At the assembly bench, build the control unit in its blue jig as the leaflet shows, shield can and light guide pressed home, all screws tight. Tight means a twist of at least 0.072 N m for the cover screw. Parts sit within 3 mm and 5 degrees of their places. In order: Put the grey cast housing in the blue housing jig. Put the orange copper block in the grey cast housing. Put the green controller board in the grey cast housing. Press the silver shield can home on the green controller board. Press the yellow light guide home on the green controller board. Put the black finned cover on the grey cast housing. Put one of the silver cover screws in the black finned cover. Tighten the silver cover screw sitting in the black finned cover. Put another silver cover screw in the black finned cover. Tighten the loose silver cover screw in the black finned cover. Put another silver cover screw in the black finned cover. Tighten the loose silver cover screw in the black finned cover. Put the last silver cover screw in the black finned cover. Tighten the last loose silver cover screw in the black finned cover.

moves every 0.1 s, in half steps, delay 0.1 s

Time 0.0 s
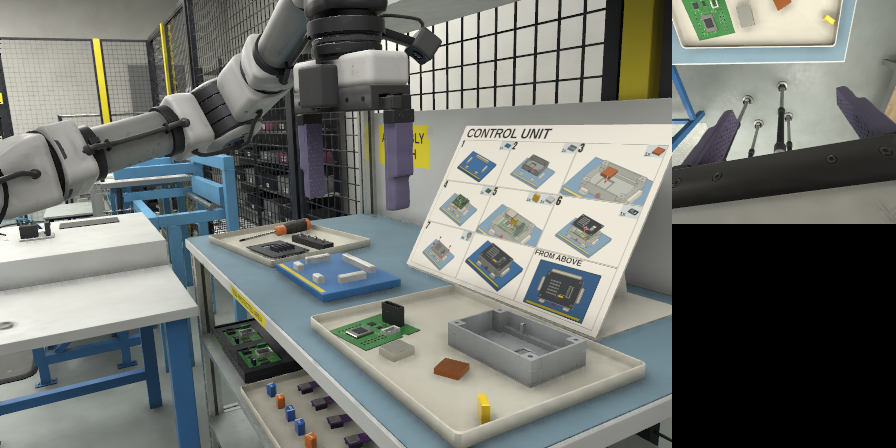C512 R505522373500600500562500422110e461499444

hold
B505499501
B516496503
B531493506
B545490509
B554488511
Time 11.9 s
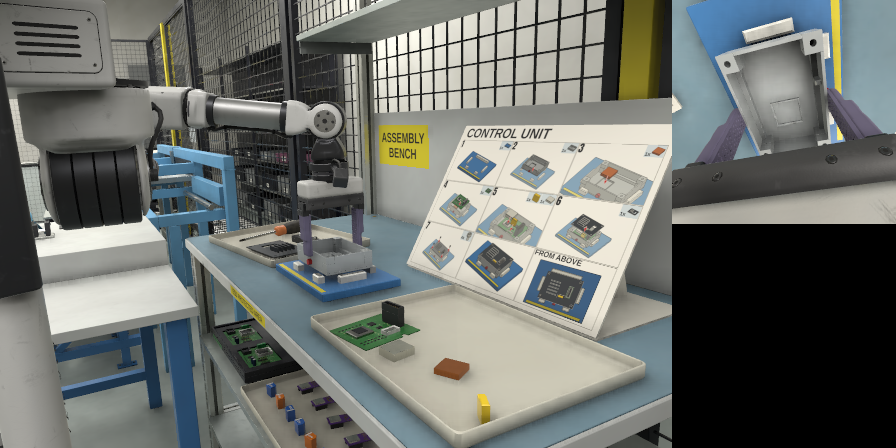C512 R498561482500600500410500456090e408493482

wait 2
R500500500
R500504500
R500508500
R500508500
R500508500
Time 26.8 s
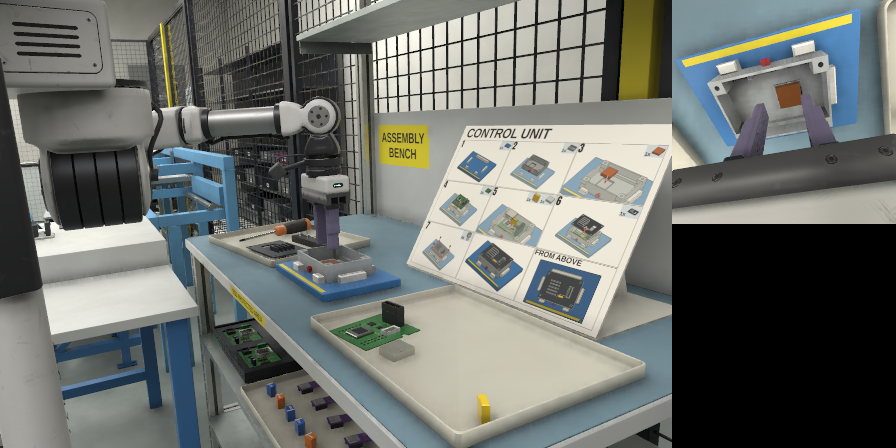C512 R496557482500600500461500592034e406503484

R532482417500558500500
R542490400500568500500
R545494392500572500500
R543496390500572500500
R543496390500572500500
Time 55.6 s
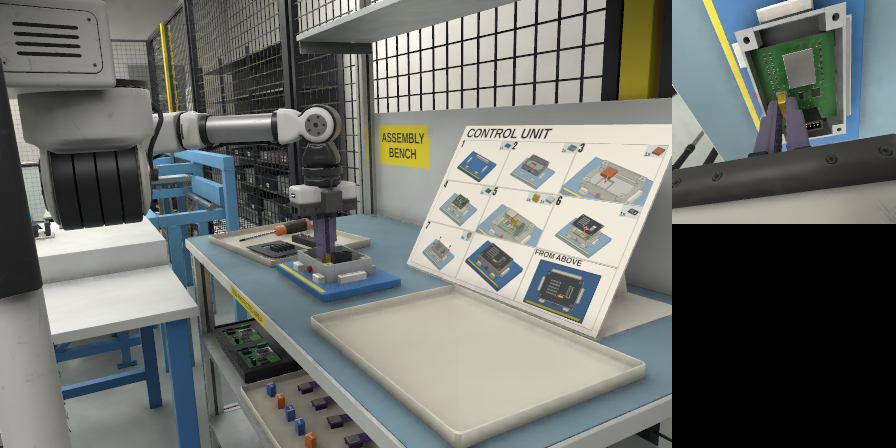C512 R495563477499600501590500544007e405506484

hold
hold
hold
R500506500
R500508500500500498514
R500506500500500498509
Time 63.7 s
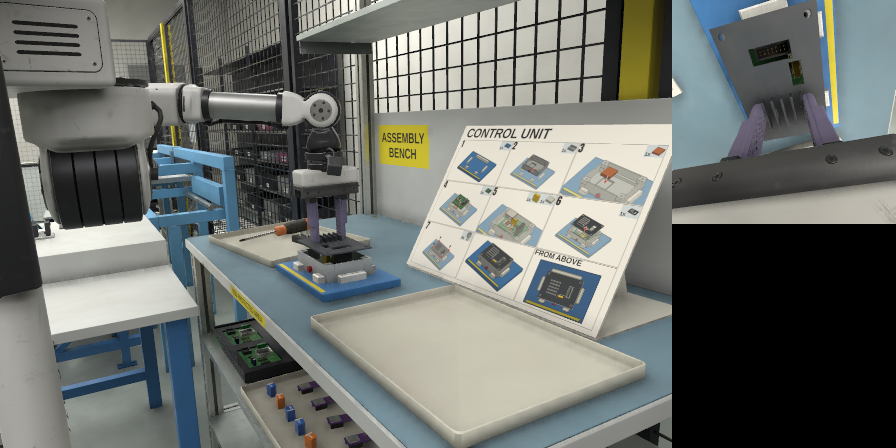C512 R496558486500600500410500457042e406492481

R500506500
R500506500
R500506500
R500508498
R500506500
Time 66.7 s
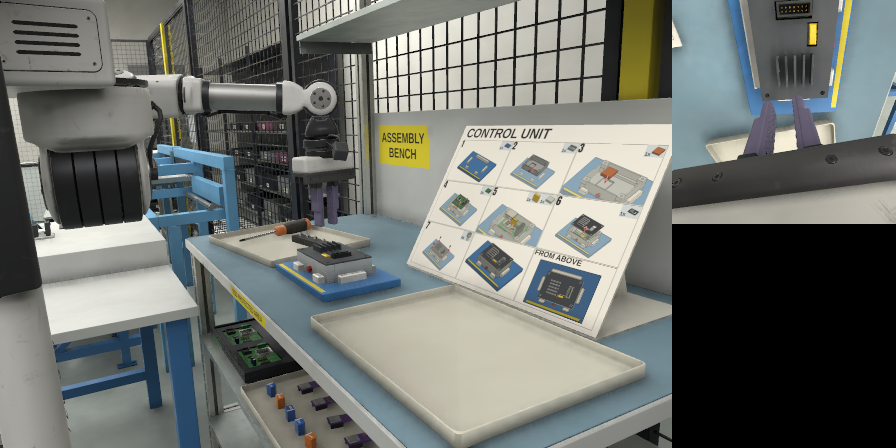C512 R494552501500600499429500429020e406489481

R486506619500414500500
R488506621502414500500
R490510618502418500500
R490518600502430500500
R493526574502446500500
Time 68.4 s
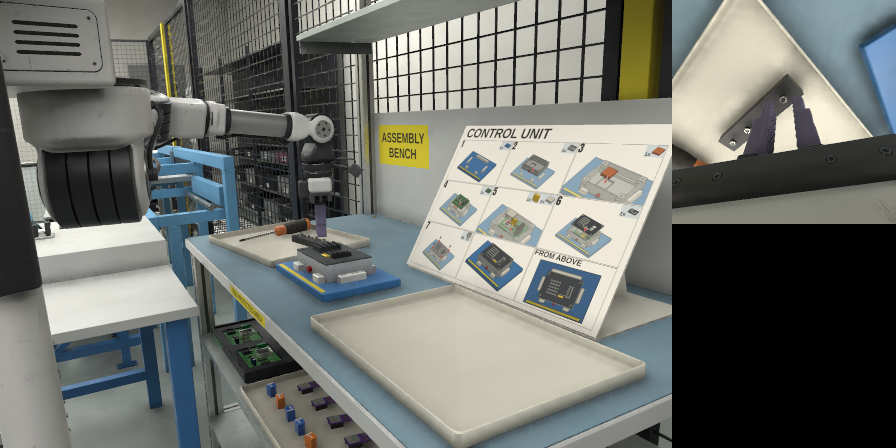C512 R491567536500600500509500400020e417498486

R506514501
R504512502500498500480
R502508500
R502504500500500500500
hold
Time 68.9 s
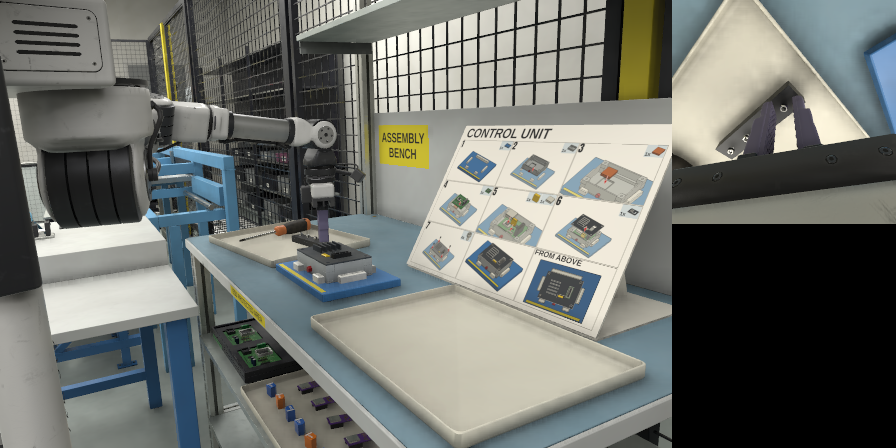C512 R492569536500600500510500401009e418499486

hold
hold
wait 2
R500484500
R502466498
R501444492
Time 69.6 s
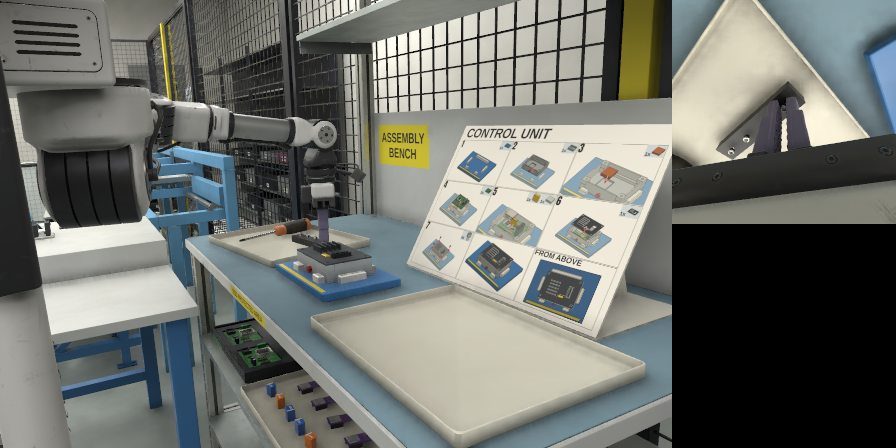C512 R492567536500600500510500400008e418497486

R500432480500502500500
R501434452500510500500
R504448422498518500500
R508466398498524500500
R509480386500528500500
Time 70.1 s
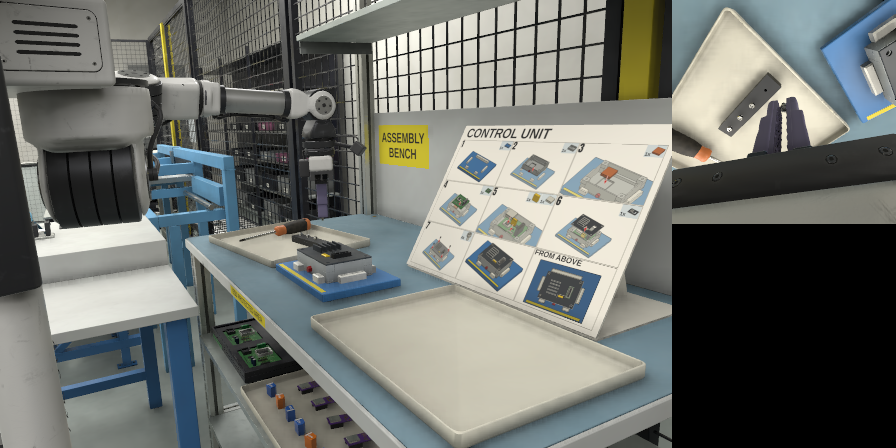C512 R493552524500600500501500400008e412487482

R510488380500530500500
R508490382498528500500e477486488
R507490384498528500500e483490490
R505490386498528500500
R503488384498528500500
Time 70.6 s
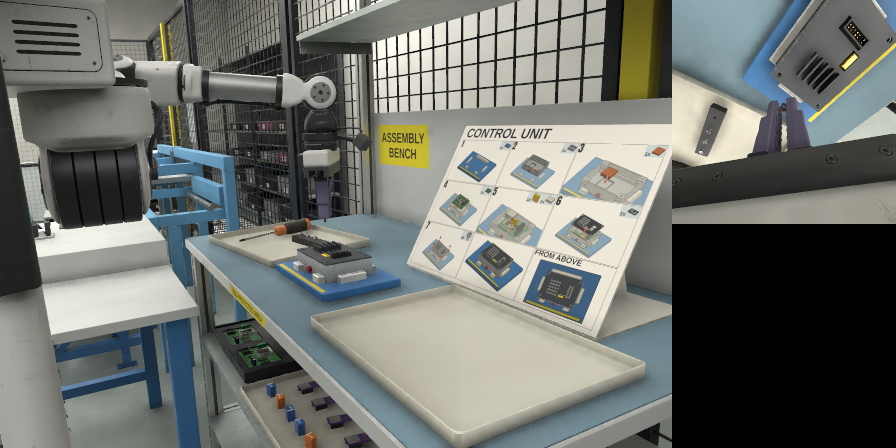C512 R495548493500600501475501403008e405482478

R499488383498526502500
R499498391498524502500
R501512410498522500500
R502532444498514500500
R500546476e507522513
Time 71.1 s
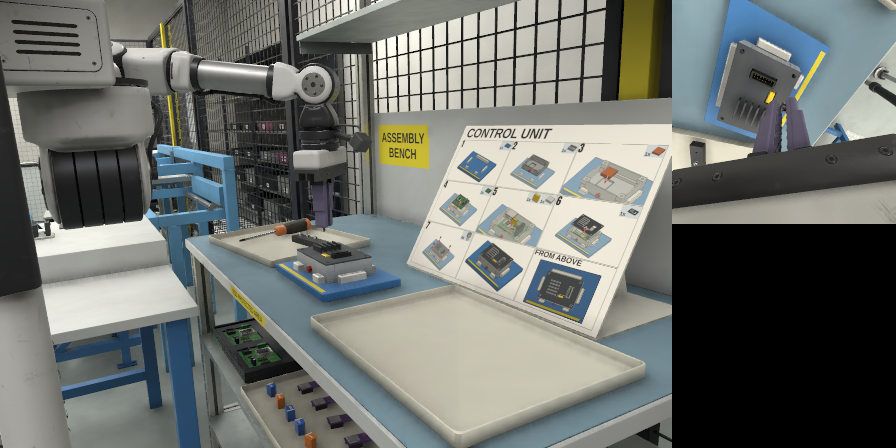C512 R495549466500600500454500411008e406479477

R501544494
R502532498
R502518498
R500510500
hold
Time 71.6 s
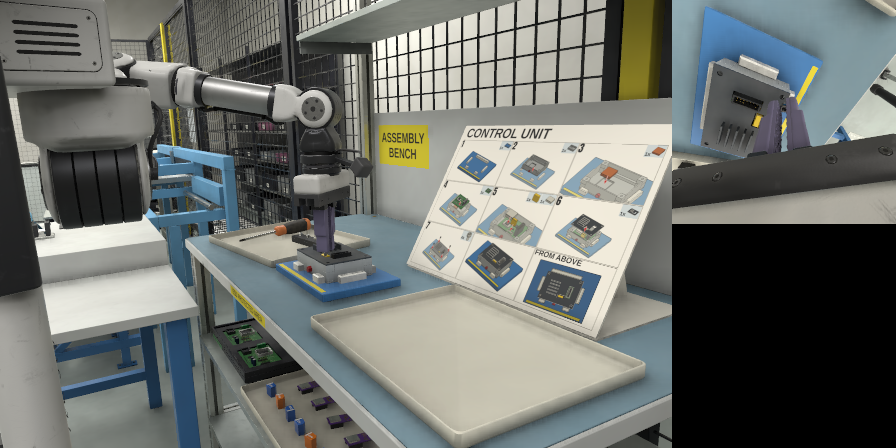C512 R495557465500600500454500411008e407483479

R502502500
R502502500
hold
hold
hold
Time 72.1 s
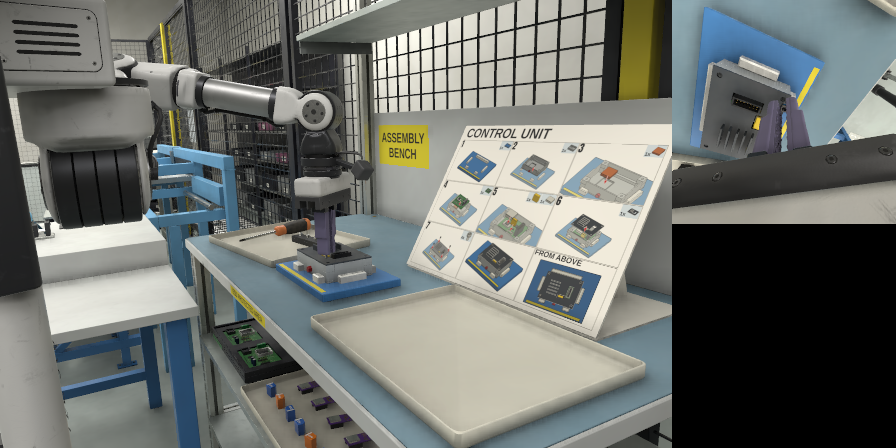C512 R495558465500600500454500411008e408483479

R502500500
R504502500
R504504500
R502508500
R502510500
R502510498
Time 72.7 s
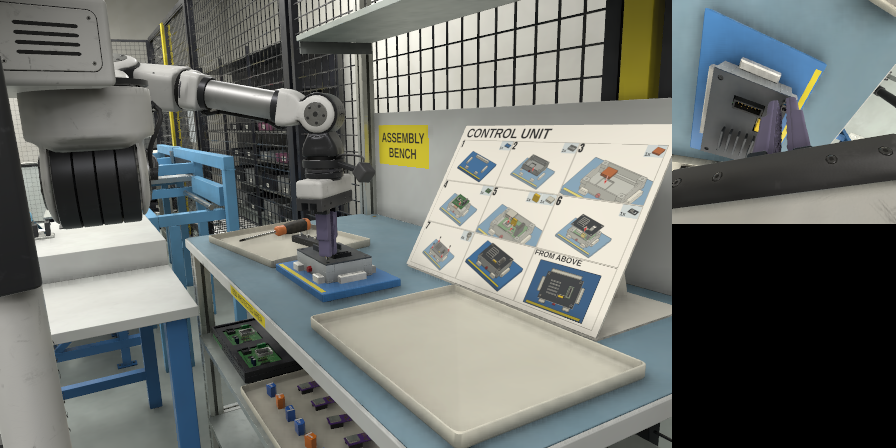C512 R496559465500600500454500411008e409484480

R502510500
R500510500
R500508500
hold
R500500500
hold
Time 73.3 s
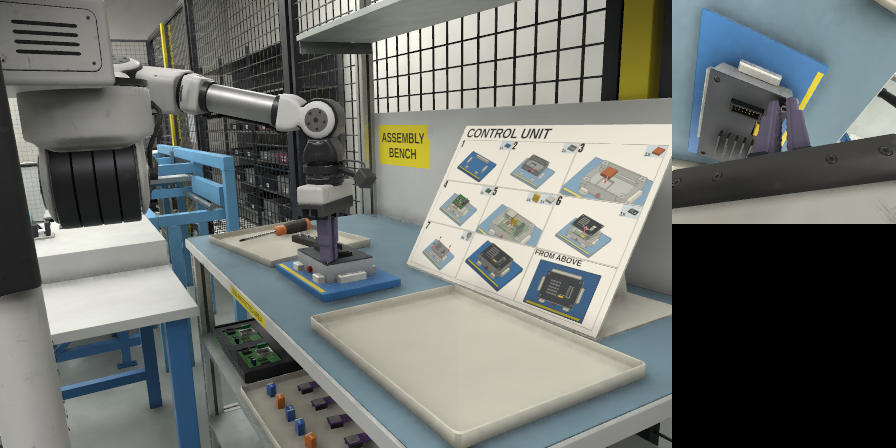C512 R496561465500600500454500411007e409484480

hold
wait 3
R500500498500550500500
R500500498500600500500
R500502498500620500500
R500502498500622500500
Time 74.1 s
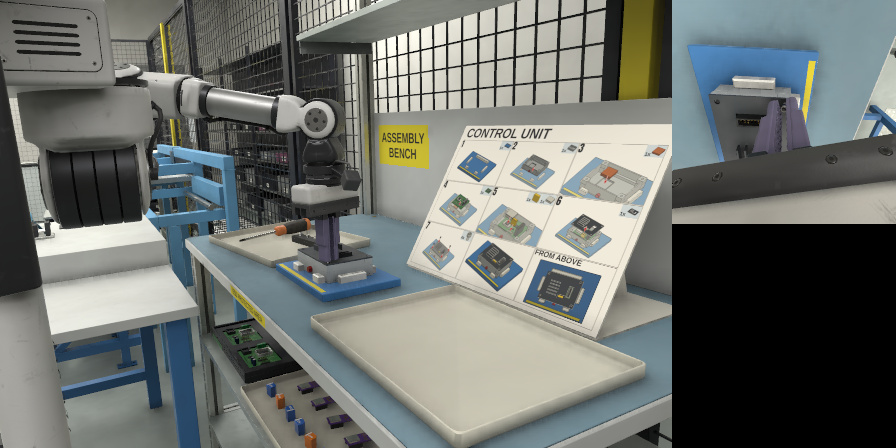C512 R496561465500600500413500451007e409488481

R500502498498622500500e497538510
R500502500498622500500
R502502500498624500500
R502502500500624498500
R502502500500622498500
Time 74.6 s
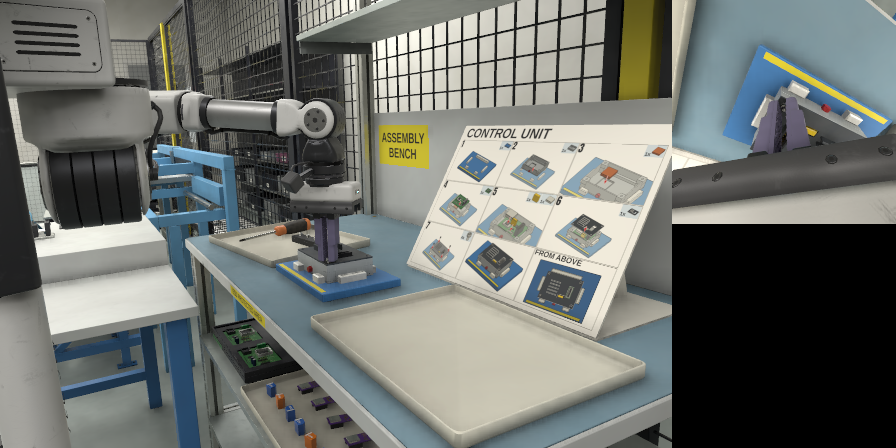C512 R496561465499600500418499557007e408497483

R502502500500622500500e497534508
R502502498500622500500
R502502498498622500500
R502502498498622500500
R502502498498624500500
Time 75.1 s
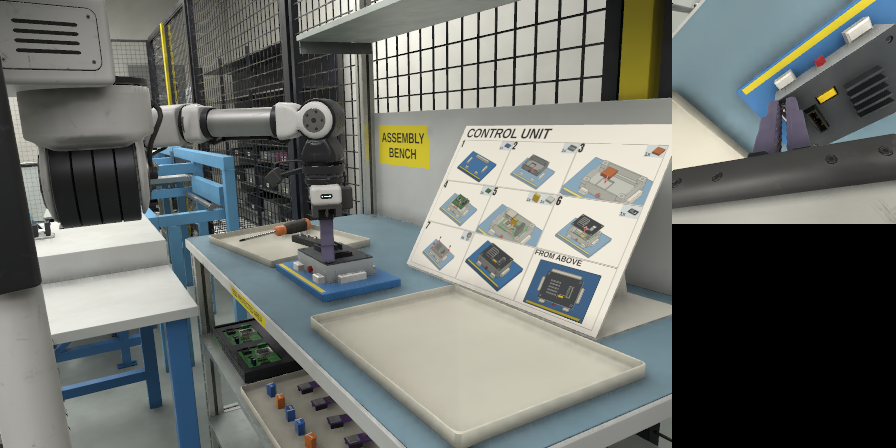C512 R496561465500600501516499599007e408503485

R502502498500624500500
R502502496500622500500
R502502496498622500500e506524503
R502502496498624500500
R502502496498624500500
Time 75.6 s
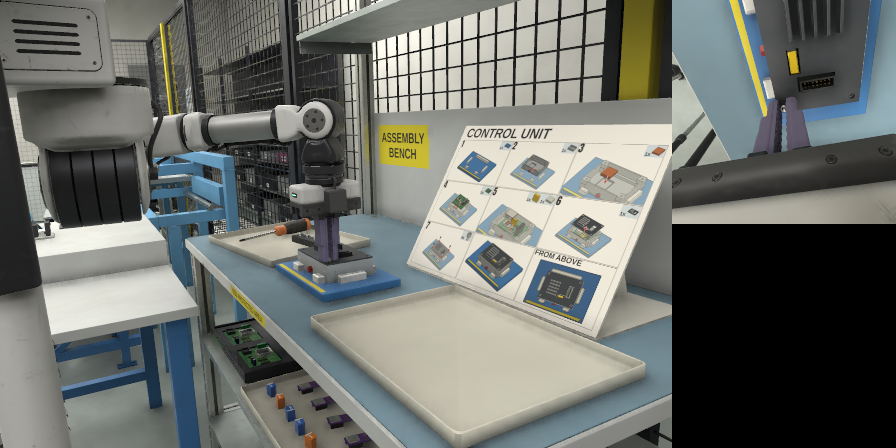C512 R496561465500600501596500528007e408509485

R500502496498622500500
R500502496498622500500
R500502496500622500500
R500504496500622502500e508524503
R500504498500622502500
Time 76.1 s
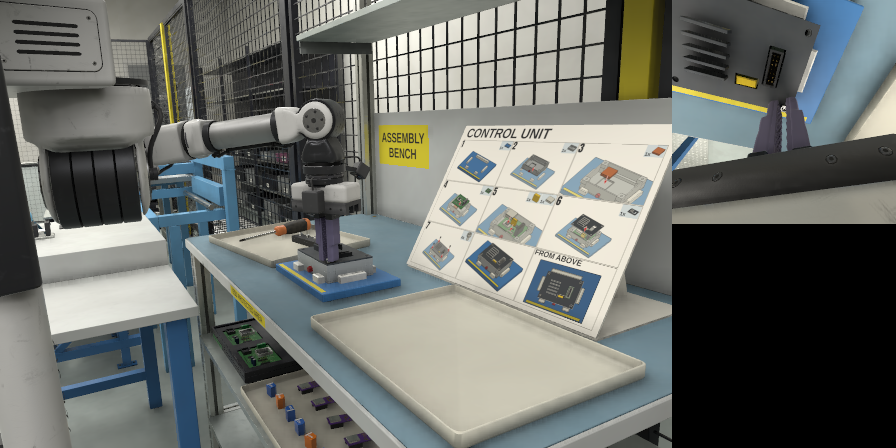C512 R496561465501600501567500426007e409513486

R500502498498624502500
R500502498498616500514
R498502498500580500505
R498502500500530500500
R500502500500462500500
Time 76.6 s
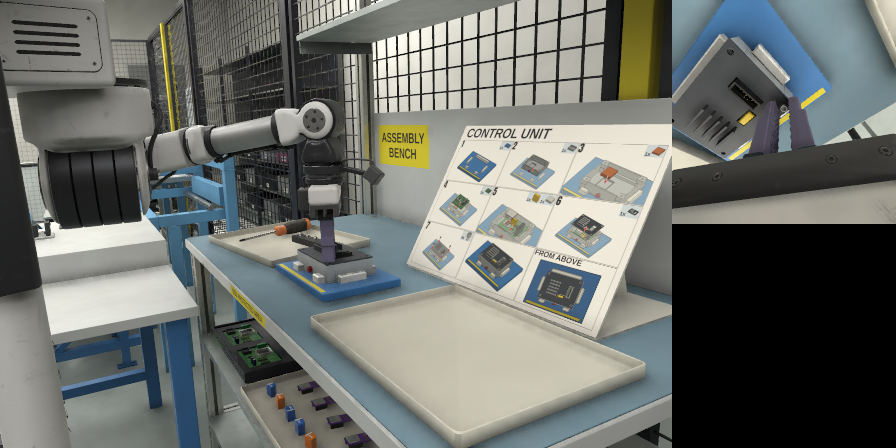C512 R496561465500600500494500400021e409516486

R500500500500408500500
R498498498500382500500
R498500500500378500500
R498500500500378500500e494492499
R498500500500378500500
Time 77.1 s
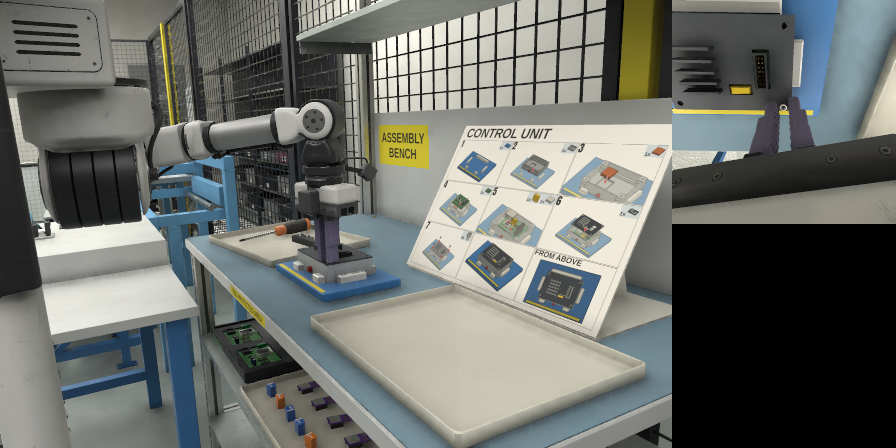C512 R496561465500600500580500440012e408513485

R500498498500378500500
R500498498500378500500
R500500500500376500500
R500502502500376498500
R500500500500378498500
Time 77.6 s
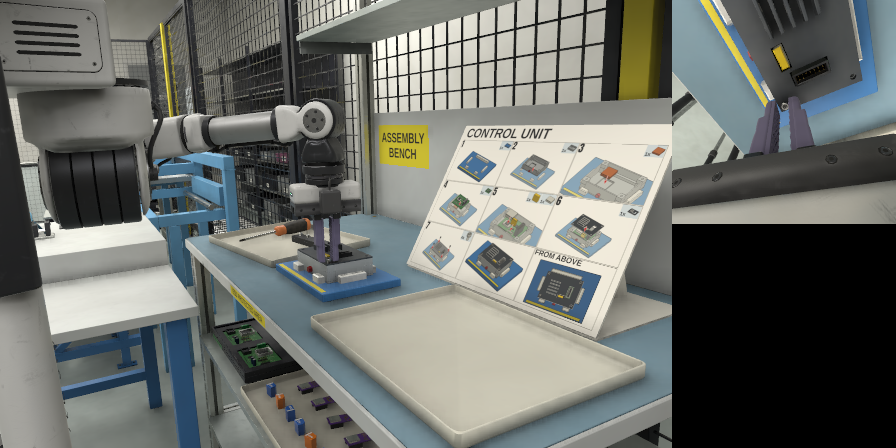C512 R496561465500600501589500546012e408508485

R500500500500378500500e496488500
R502500500500378500500
R502500500500378500500
R500500500500378500500
R500500500500378498500
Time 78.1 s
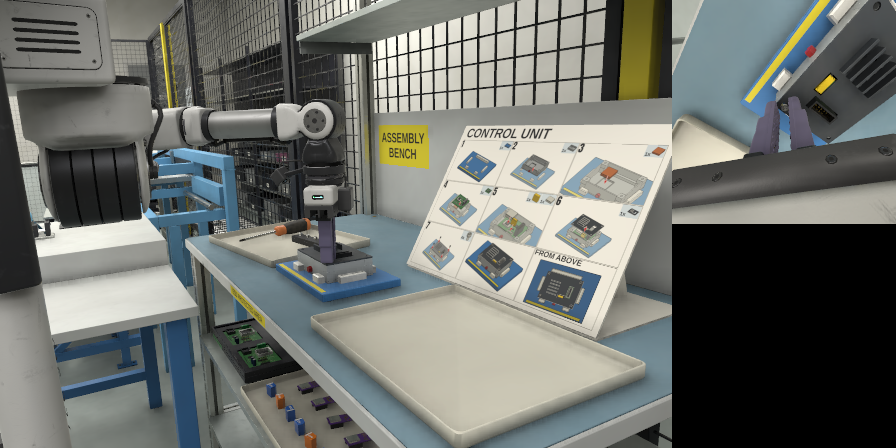C512 R496561465499600500497500600012e408503484

R500500500500378498500
R500500500500378500500
R500500500500378500500
R500500500500376500500
R500500500500376500500
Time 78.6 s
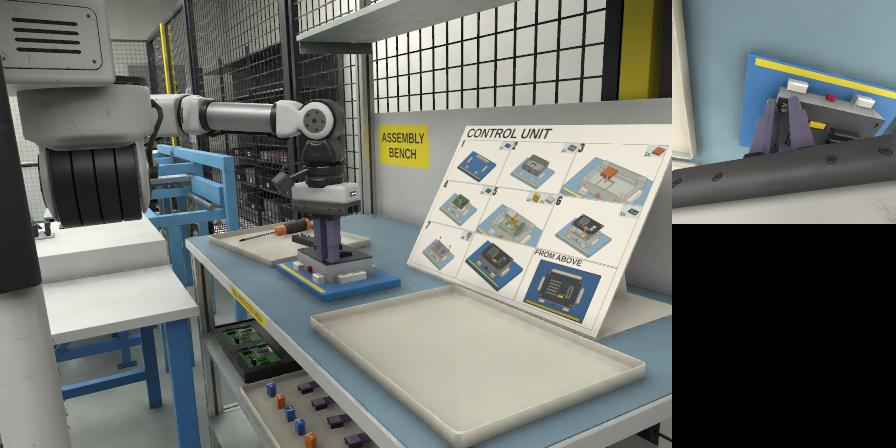C512 R496561465500600500409500540012e408495483

R500500500500378500500e501476494
R500498500500378500500
R500498500500378500500
R500498500500378500500
R500500500500384500488
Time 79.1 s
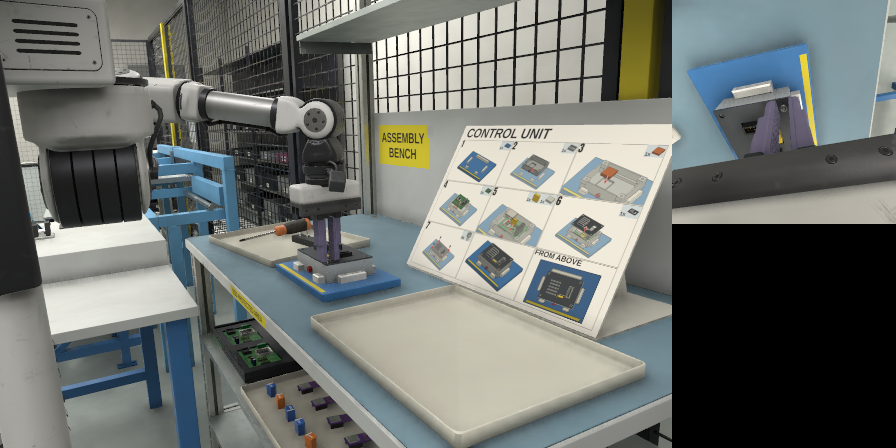C512 R496561465500600500424500435012e408487481

R500500500500420500500e501482494
R500500500500462500500
R500500500500488500500
hold
hold
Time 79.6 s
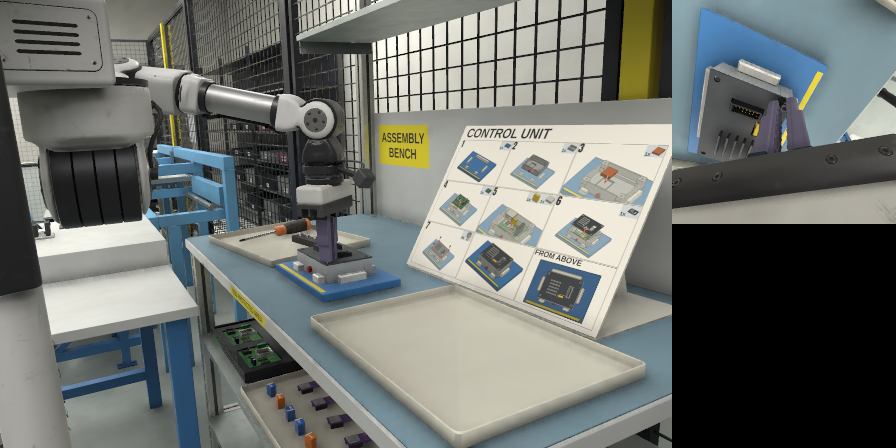C512 R496561465500600500454500411008e409484480

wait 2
R500500500500550500500
R500500500500600500500
R500500500500620500500
R500500500500622500500
R500500500500622500500e497538510
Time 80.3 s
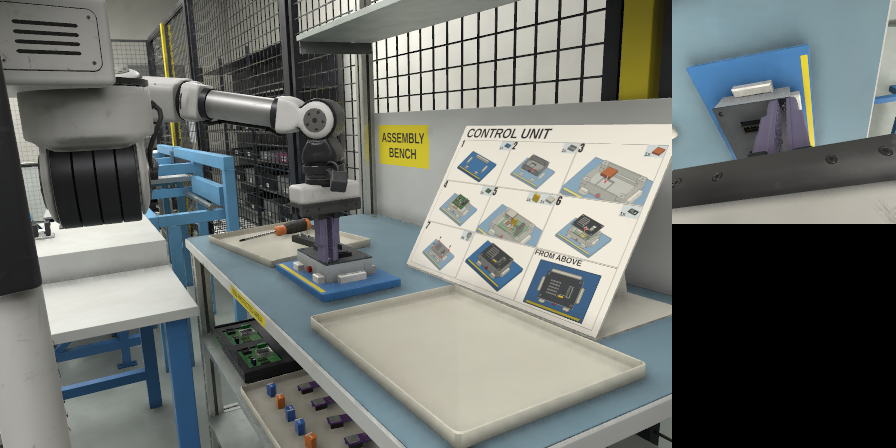C512 R496561465500600500404500471008e408490482

R500500500500622500500
R502500500500622500500
R502502500500622500500
R500502500500622500500
R500502500500624500500
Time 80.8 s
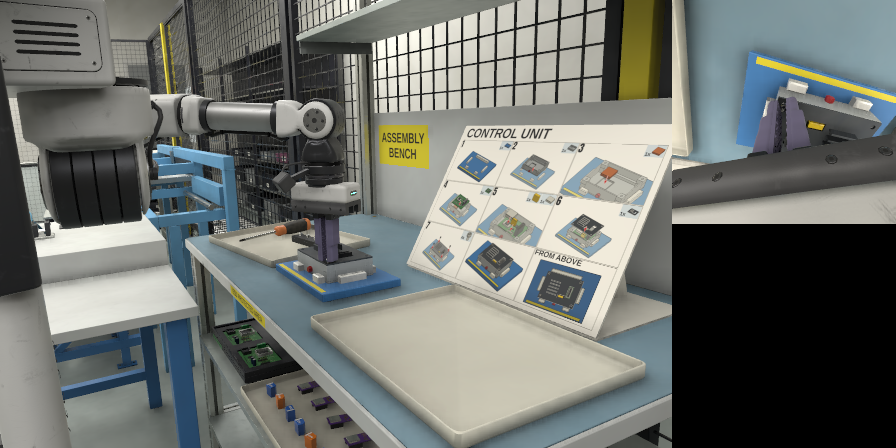C512 R496561465500600500432499574008e408498484

R500502498500624500500e499534506
R502504498500622500500
R502504498498622500500
R500504498498622500500
R500504498500622500500
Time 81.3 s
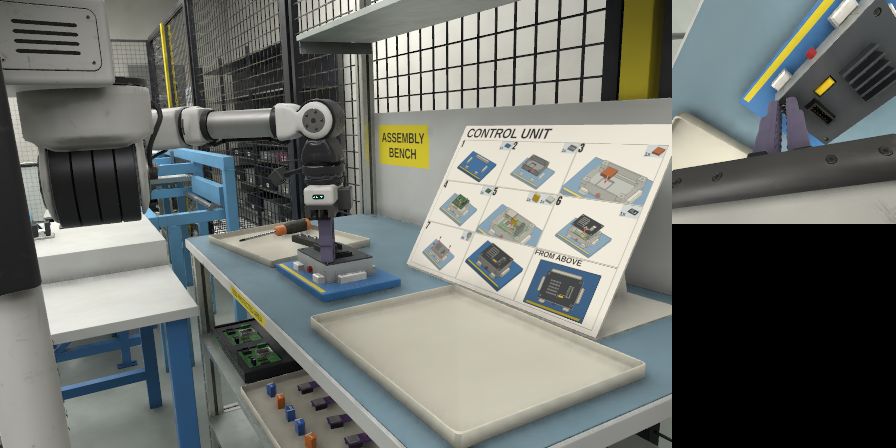C512 R496561465500600501537499593008e407505485

R500502498500622500500
R502502498500624502500
R502502496498624502500e504524504
R502502496498622500500
R502502496498622500500
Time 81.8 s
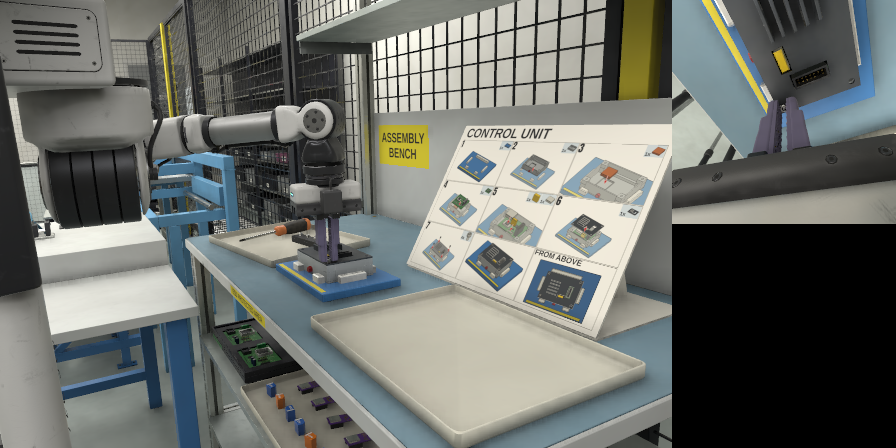C512 R496561465500600501600500506008e408510485

R500502496500622500500
R500502496500622500500
R500502496498624500500
R500502496498624502500
R500502496500622502500e506520503
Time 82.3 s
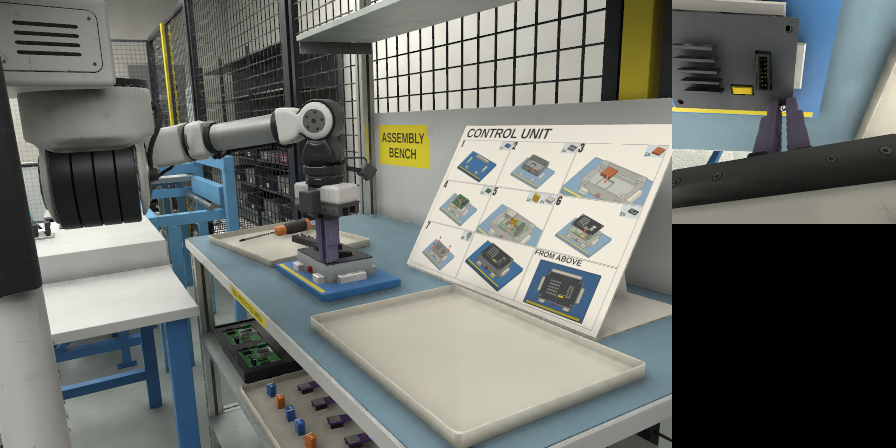C512 R496561465500600500549500413008e409514486

R500502498500616500514
R500502498498580500505
R498502498498530500500
R498502498500462500500
R500500500500408500500
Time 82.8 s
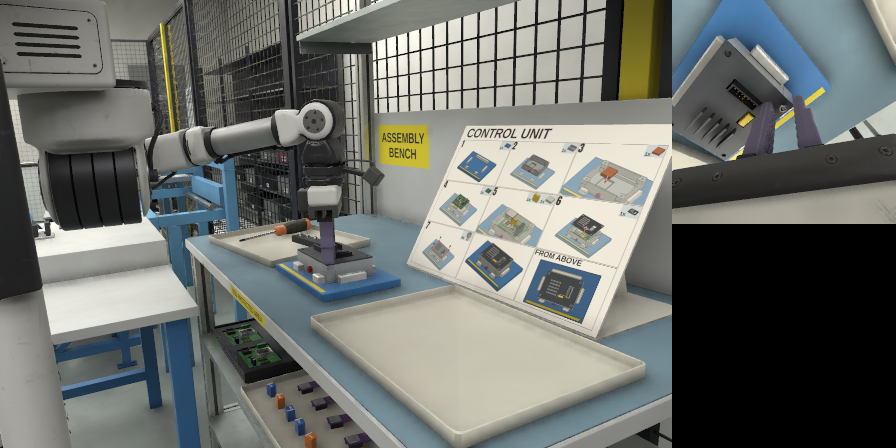C512 R496562465500600500505500400016e409516486

R500500500500382500500
R500500500500378500500
R500500500500378500500e498490500
R500498500500378500500
R500500500500378500500
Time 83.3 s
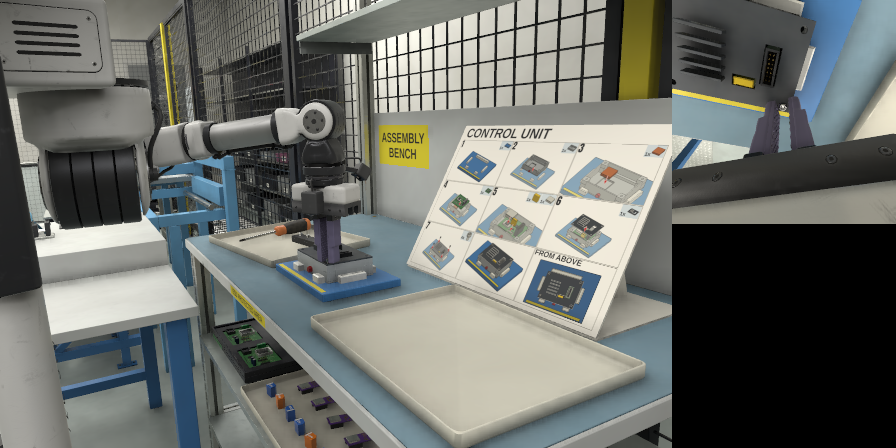C512 R496561465500600500591500459013e409512485

R500500500500378500500
R500500500500376500500
R500500500500376500500
R500500500500378498500
R500500500500378498500e494488497
